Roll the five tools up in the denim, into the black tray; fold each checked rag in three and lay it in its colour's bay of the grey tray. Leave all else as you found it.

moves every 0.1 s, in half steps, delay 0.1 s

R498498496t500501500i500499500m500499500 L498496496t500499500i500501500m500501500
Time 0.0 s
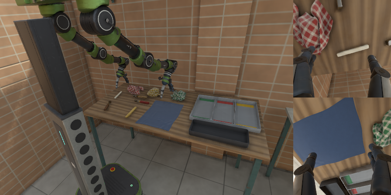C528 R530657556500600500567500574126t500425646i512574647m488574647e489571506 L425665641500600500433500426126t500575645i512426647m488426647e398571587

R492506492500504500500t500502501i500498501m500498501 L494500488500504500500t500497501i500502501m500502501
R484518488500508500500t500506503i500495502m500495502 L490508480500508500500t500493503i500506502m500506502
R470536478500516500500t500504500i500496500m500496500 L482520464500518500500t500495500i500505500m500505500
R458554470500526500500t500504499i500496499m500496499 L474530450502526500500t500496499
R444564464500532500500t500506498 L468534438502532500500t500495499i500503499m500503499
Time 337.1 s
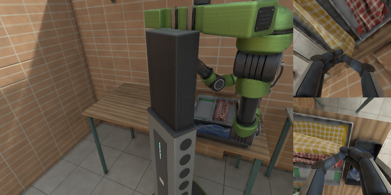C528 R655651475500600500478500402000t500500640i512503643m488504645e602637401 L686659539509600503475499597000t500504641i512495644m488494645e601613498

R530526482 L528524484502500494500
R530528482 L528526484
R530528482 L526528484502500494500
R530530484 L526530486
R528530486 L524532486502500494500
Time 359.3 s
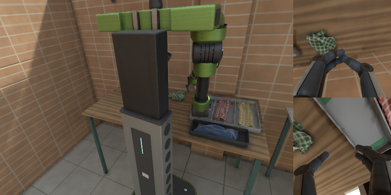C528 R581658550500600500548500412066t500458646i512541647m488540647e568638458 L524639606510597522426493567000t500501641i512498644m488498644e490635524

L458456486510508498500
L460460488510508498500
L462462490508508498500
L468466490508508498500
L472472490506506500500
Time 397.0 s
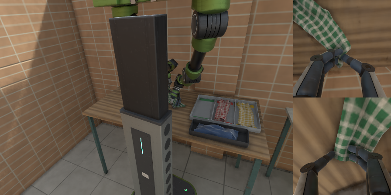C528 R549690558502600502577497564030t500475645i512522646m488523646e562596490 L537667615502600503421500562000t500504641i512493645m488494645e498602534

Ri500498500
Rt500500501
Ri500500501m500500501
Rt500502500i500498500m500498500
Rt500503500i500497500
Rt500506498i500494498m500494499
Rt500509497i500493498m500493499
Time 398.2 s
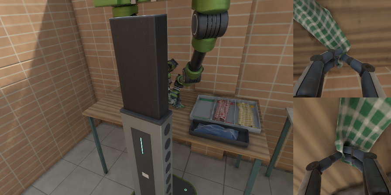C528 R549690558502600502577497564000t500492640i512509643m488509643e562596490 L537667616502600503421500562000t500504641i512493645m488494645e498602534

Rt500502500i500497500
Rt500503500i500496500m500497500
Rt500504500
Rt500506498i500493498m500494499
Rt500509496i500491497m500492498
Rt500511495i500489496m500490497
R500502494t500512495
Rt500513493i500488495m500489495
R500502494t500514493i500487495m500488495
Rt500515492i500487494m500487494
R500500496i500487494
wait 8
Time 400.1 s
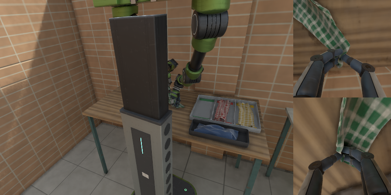C528 R549690558502600502577497564000t500494641i512506644m488507644e562596490 L537667616502600503421500562000t500504641i512493645m488494645e498602534

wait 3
R500494494500502500500
R500486494500504500500
R500474492502508500500i500487494
R502464492502512500500
R502456492502514502500
R502452492502516502500
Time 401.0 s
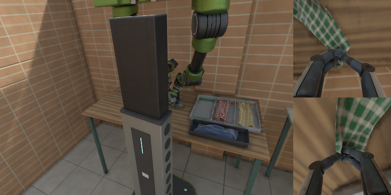C528 R549686557502600502579497561000t500495641i512506644m488506644e562599486 L537667616502600503421500562000t500504642i512493645m488494645e498602534

R500452494502516502500
R500452494502516500500
R500454494500514500500i500486494
R500454496500514500500
R500462496500512500500
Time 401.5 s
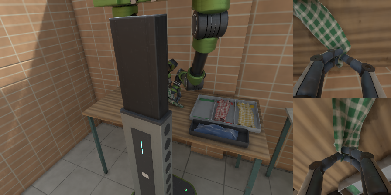C528 R549677557501600503586497552000t500495641i512505644m488506644e562602479 L537667616502600503421500562000t500504642i512493645m488494645e498602534

R500468496502510500500t500515492
R500480496
Rm500487494
hold
hold
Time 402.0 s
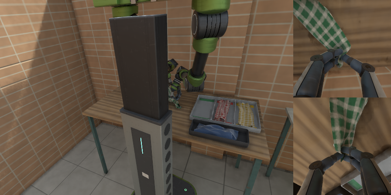C528 R549672556502600504588497547000t500495641i512505644m488506644e563604476 L537667616502600503421500562000t500504642i512493645m488494645e498602534

R500498498i500486493
hold
Rt500513493i500488494m500489495
Rt500505499i500495498m500495499 L500496496
R500498496t500491503i500508501m500508502 L500494496
R500496494t500487504i500512502m500511503 L502492494
R502494486500502500500t500483504i500515502m500515502 L506486492
R506490474500506500500t500485502i500514501m500513501 L510474488502502500500
R510486456500510500500t500492500i500508500m500508500 L516458484504504498500
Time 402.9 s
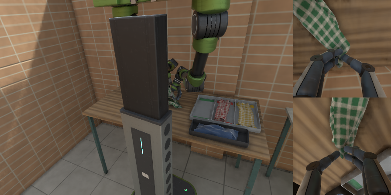C528 R549672556502600504588497547014t500484645i512515646m488515646e563604476 L537666615502600503421500562000t500504642i512493645m488494645e498602533

R512480440500514502500t500494500i500506500m500506500 L520442480504504496500
R512480436500514502500 L524430476506506496500
R510484446500514500500t500498500 L526424474506506496500
R508488464 L528422474508506496500
R506494480 L528424476506506494500
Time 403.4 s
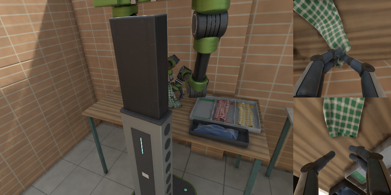C528 R551668546501600504592497540034t500474645i512525646m488525647e563609464 L541655612505600506423499564000t500504642i512493645m488494645e497604530

R504494484500504500500 L528424476506506494500
R506494474500506500500 L526424478506506494500
R508488458500510500500 L526422474508506494500
R512484442500514502500 L526422472508506494500
R514482434500516502500 L526422468508508494500
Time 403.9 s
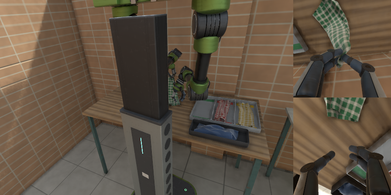C528 R552667541502600504594497535034t500474645i512525646m488525647e563610459 L547640608509599511426499567000t500504642i512493645m488494645e498604527

R516484430500518502500 L526424466508506494500
R516486432500516500500 L524426466508506492500
R516486436500516500500 L524428464508506492500
R514488448500512500500 L524430462508506490500
R508492464500508500500 L524430458510506490500
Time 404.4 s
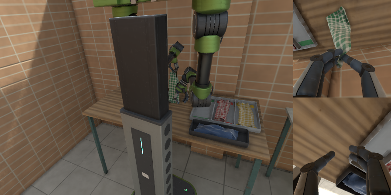C528 R556664528501600504597498525034t500474645i512525646m488525647e563613445 L552625602514598516429499570000t500504642i512493645m488494645e499605525

R504496480 L524430458510506490500
L522430458510504490500
R502498490500504500500 L522432458510504490500
R504496478500506500500 L522432456510504490500
R508494464500508500500 L520436450510506488500
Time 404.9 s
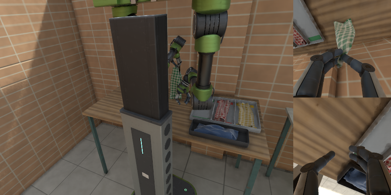C528 R557663524501600504598498521034t500474645i512525646m488525647e563613440 L557611594521595522431498573000t500504642i512493645m488494645e501605523

R512494454500510500500 L516442442510506488500
R512494454500510500500 L510460432512506488500
R510496462500510500500 L502482426512504488500
R506496472 L492506424510502488500
R504498482 L484524426508502488500
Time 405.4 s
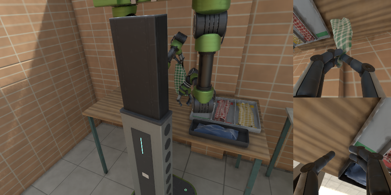C528 R559662516501600504599498514034t500474645i512525646m488525647e561613431 L561601581530591529434498575000t500504642i512493645m488494645e499607515

R502498490500502500500 L476534430506502490500
R500500494500502500500 L470542434506500492500
R500500496 L466544436504498494500
L462548440502498494500
L462546444502498494500
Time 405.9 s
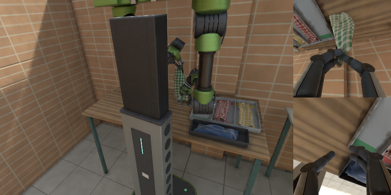C528 R560662514501600504599498512034t500474645i512525646m488525647e561613430 L557608569536587533434498575000t500504642i512493645m488494645e487611506

L462542450
L466536456500496496500
L470532462
L476526470
L482520476
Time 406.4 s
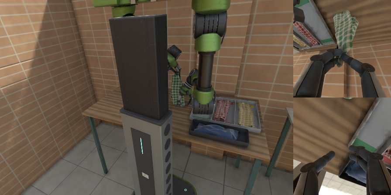C528 R560662514501600504599498512034t500474645i512525646m488525647e561613430 L550616559538586535433500574000t500504642i512493645m488494645e473613499

R500498498 L488514484
hold
hold
L498500496502500498500
hold
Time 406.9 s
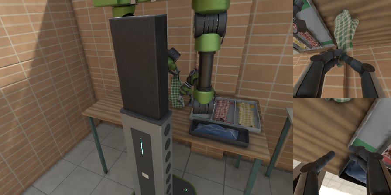C528 R560662514501600504599498512034t500474645i512525646m488525647e561613430 L548619557538586535432500574000t500504642i512493645m488494645e468613498

hold
L498498498
hold
hold
hold
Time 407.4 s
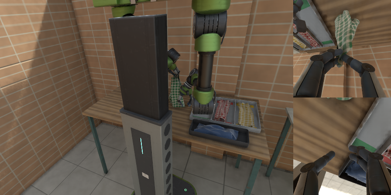C528 R560662514501600504599498512034t500474645i512525646m488525647e561613430 L548619556538585535432500574000t500504642i512493645m488494645e467613497

hold
hold
hold
hold
hold
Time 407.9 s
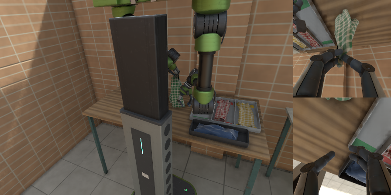C528 R560662514501600504599498512034t500474645i512525646m488525647e561613430 L548619557538585535432500574000t500504642i512493645m488494645e468613497

hold
hold
hold
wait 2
R498500498 L498502502498500502500
R498500500 L498508508
